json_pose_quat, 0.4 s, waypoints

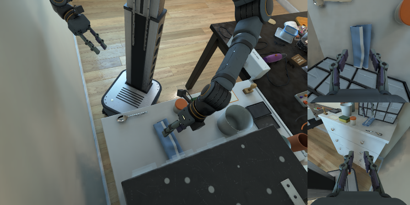R 229 -55 914, 20 88 -43, 97 -22 1, 29. L 410 385 868, 26 -23 -94, -71 61 -35, 62. Camera 655 334 1450, -48 -10 -87, -42 90 13
{"right": {"position": [0.229, -0.055, 0.914], "rotation": [0.332, -0.659, -0.527, -0.421], "gripper": 0.029}, "left": {"position": [0.410, 0.385, 0.868], "rotation": [0.072, -0.411, 0.894, -0.161], "gripper": 0.062}}

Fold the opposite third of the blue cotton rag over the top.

{"right": {"rotation": [0.333, -0.659, -0.527, -0.421]}, "left": {"position": [0.415, 0.374, 0.856], "rotation": [0.019, -0.416, 0.908, -0.047], "gripper": 0.080}}
